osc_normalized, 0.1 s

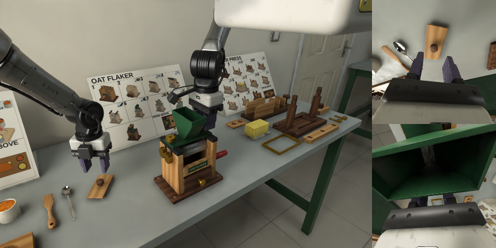R 285 -6 1043, 0 0 -100, 100 0 0, 32. L 411 298 936, 0 0 -100, -59 -81 0, 44. Base. Camera -189 381 1349, 74 -50 -45, -56 -83 -1

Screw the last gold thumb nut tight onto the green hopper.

[0.001, 0.000, -0.002, 0.000, 0.000, 0.000, 0.39, 0.000, 0.000, 0.000, 0.000, 0.000, 0.000, 0.06, 0.000, 0.000, 0.000]
